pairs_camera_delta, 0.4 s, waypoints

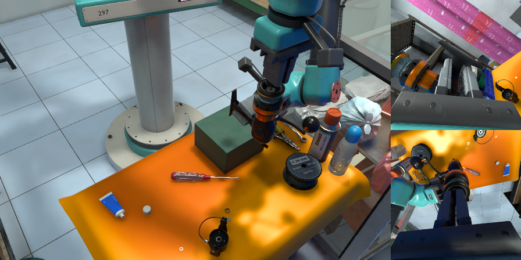R 139 -96 568, -3 70 72, -84 37 -39, 6. L 102 -36 682, -69 34 -64, -38 59 71, 16. Camera 731, 0 -71 -71

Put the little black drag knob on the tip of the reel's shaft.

R: position x=+0 y=+2 z=+2 grip=-6 | L: position x=+0 y=+0 z=+0 rotation rx=-0.2 ry=+0.1 rz=-0.1 grip=-16
